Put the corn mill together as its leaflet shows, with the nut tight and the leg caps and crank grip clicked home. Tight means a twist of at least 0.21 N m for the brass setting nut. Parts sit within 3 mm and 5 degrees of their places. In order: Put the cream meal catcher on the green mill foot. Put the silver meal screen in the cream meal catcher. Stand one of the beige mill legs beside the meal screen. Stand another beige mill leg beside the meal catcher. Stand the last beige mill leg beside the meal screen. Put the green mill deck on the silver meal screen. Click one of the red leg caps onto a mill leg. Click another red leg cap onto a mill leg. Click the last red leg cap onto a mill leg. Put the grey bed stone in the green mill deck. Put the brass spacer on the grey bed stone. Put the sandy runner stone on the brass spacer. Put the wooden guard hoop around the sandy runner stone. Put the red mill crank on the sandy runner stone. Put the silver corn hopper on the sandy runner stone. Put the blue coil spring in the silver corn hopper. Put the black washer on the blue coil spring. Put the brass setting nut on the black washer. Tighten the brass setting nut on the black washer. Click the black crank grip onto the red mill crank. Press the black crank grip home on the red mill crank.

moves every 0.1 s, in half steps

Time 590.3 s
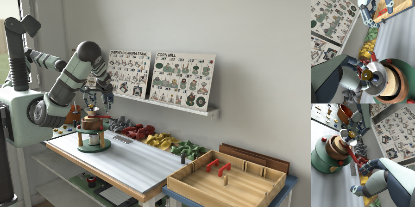C515 R435597590500600501503499600039t513513605i520565606m505565605r492534555e437519500 L406601623500600500402500480011t505477605i521444606m506463558r492465552e318530634

Lt499486498i501514497
Lt501486498
Lt495499500i503501500
Lt495502500i504498500
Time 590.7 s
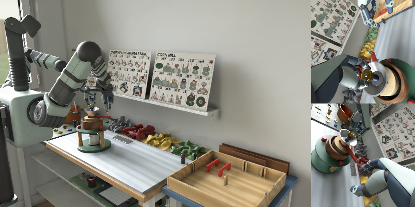C515 R435597590500600500503500600039t513513605i520565606m505565605r492534555e437519500 L406601623500600500402500480005t499473604i527448606m506463558r492465552e318530634

Lt497504500i502497500
Lt504506500i497494500
Lt511508500i489492500
Lt516507500i484493500
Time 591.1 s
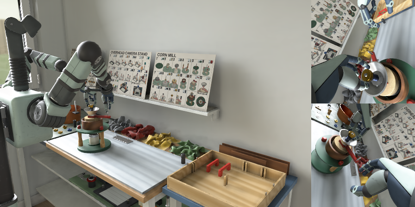C515 R435597590500600500503500600039t513513605i520565606m505565605r492534555e437519500 L406601623500600500402500480014t501479605i525442606m506463558r492465552e318530634

Lt514504500i487497500
Lt508497499i493504499
Lt503491498i499510498
Lt501487498i501513498
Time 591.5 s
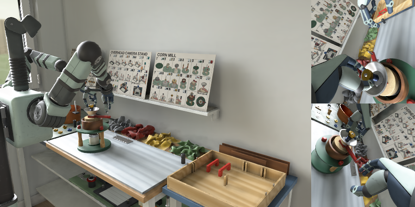C515 R435597590500600500503500600039t513513605i520565606m505565605r492534555e437519500 L406601623500600500402500480015t514480604i512442606m506463558r492465552e318530634

Lt498489498i502512498
hold
Lt497490498i503512497
Lt496489498i504512497
Lt495488498i505513497
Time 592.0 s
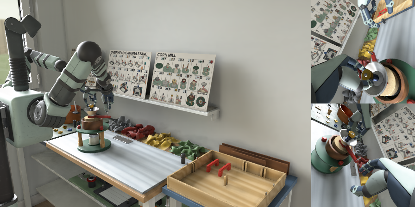C515 R435597590500600501503499600039t513513605i520565606m505565605r492534555e437519500 L407601623500600500402500480014t511479604i515443606m506463558r492465552e318530634

Lt495487498i505513497
Lt496486498i504514497
Lt498485498i502514497
Li500514497
